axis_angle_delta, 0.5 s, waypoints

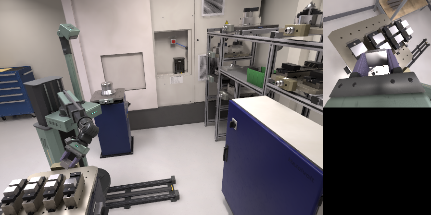R 564 -406 237, -21 -76 -61, -88 -12 45, 45. Base. Camera 1372 -833 836, -47 79 -40, 87 48 -6

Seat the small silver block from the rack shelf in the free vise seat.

position: 0.0 0.1 -1.6; rotation: -0.97 0.26 0.00 1.0; gripper: 3.6
base: 0.0 0.0 0.0
